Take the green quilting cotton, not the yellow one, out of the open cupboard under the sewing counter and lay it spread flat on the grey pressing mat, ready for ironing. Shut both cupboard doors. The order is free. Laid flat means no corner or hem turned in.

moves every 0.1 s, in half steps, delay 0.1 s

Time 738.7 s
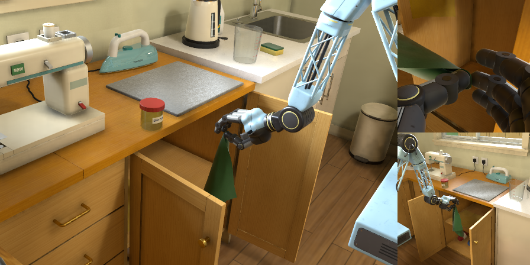C528 R539674567435556552457417535000t500496671i530524678m500518674r470524678e606524511

Re480500475
Re479500473
Re479502473
Re480502475
R500500500500500500500e480502475
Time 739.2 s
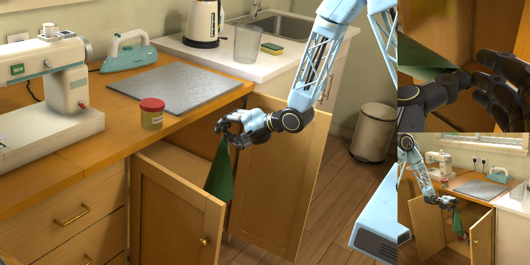C528 R539674567435556552457417535000t500496671i530524678m500518674r470524678e601524504

Re479502473
Re479504473
Re479504473
Re477504473
Re477506471
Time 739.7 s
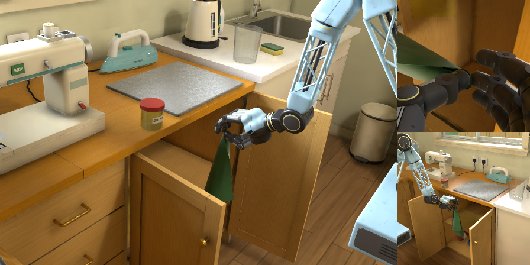C528 R539674567435556552457417535000t500496671i530524678m500518674r470524678e595526497

R500500500e477506471
Re477506471
R500498500e477508471
Re477508471
Re477510471
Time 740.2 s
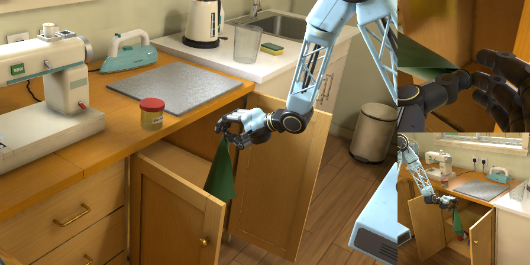C528 R539674567435556552457417535000t500496671i530524678m500518674r470524678e589528490

R498486500495500495500e513488478
R496464503486496488500e567454487
R499450504484496486500e588444494
R501456504486498486500e578454495
R496462503486498488500e569464503
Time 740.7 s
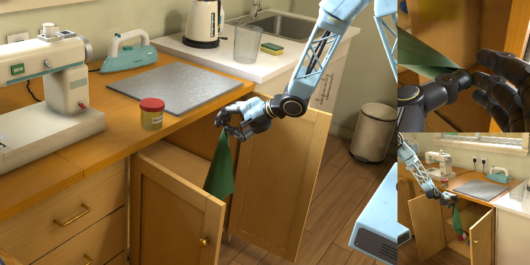C528 R538666568440566544449425542000t500496671i530524678m500518674r470524678e603519486

R498466502486496488500
R499464504486496488500
R499464504488498490500
R498472502490498491500e549486512
R498484500493498495500
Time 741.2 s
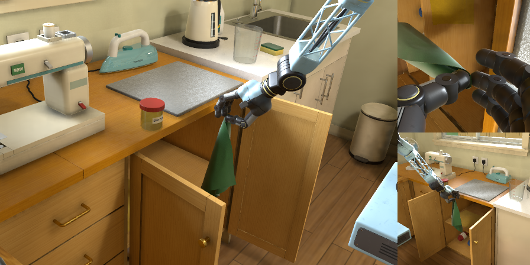C528 R538657568445576535441435548000t500496671i530524678m500517674r470524678e619512490

R498490500495498497500
R501486504495500497500
R500488500495500497500
R498492498495498497500e518496511
R498490498493498497500
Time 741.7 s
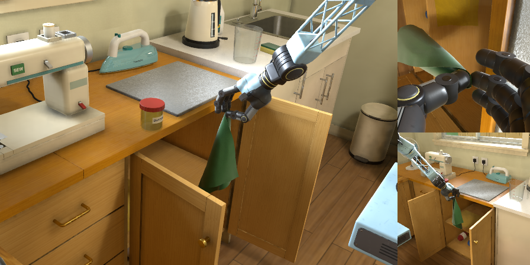C528 R537655568448579531438440550000t500496671i530524678m500517674r470524678e626511493

R501486504495500497500
R499486506497500496500e513496506
R494488501496498499500e506498501
R496488501496498499500e501498494
R500488500495498497500e498498490
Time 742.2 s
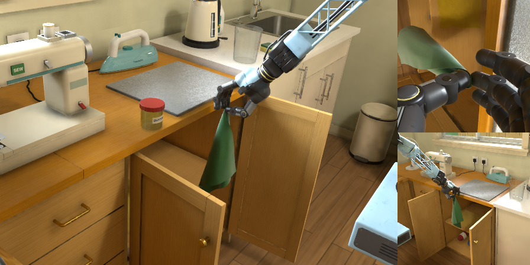C528 R537651569449582528437443552000t500496671i530524678m500517674r470524678e629510494

R500488502495500495500e496498490
R501490504495500495500
R498488500
R500488500497500496500
R497484505493500495500
